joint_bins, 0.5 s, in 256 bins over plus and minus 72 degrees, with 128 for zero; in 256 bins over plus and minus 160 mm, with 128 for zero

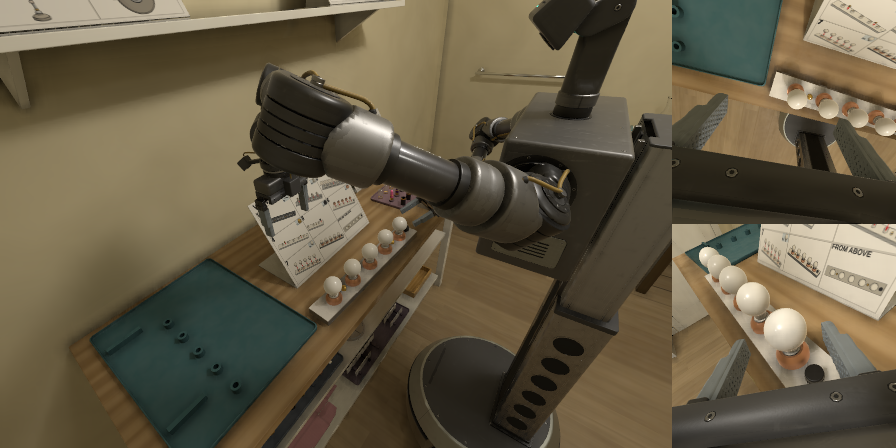R joints 56 50 -118 135 31 -31 -139, 394 -82 104, 53 76 -38, 82 -57 0, 75. L joints 129 41 -120 97 -84 28 140, 521 360 323, 0 0 -100, 0 -100 0, 110. Torso joints 743. Base. Camera 65 755 722, 50 -63 -59, -81 -58 -7

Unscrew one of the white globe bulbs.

127 117 130 116 127 127 133 160 128 128 128 128 128 128 128 255 130 128 128 128
